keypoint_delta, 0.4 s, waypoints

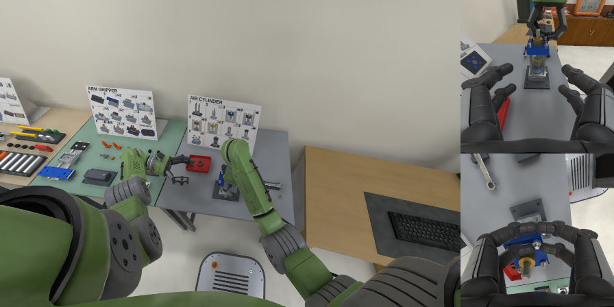R 18 690 325, 0 100 0, -39 0 -92, 0, tips 18 -6 130, 18 6 130, -18 11 131, -18 -13 130. L -192 679 387, 96 26 -14, -14 0 -99, 72, tips 18 44 147, 18 -44 147, -18 -43 147, -18 44 146. Base. Camera 839, 0 81 59, 100 0 0

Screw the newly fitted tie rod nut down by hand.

R494501494507499493491499505t500504498i500493496m500491495r500510495 L500500500500500505499500496t500500500i500500500m500500500r500500501 B500500500
